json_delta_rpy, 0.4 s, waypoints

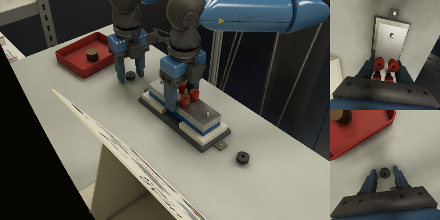R 442 -192 17, 0 0 -100, -98 22 0, 46. L 445 5 54, 0 0 -100, -100 4 0, 56. Base. Camera 920 455 608, -51 -54 -67, -73 68 1

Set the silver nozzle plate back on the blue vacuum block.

{"right": {"position": {"x": -0.3, "y": 0.0, "z": 0.2}}, "left": {"position": {"x": 0.1, "y": -0.1, "z": -2.9}, "rotation": {"roll": 0.0, "pitch": -0.1, "yaw": -0.1}, "grip": 0.49}, "base": {"forward": 0.2, "left": 0.0, "turn_left": 0.0}}
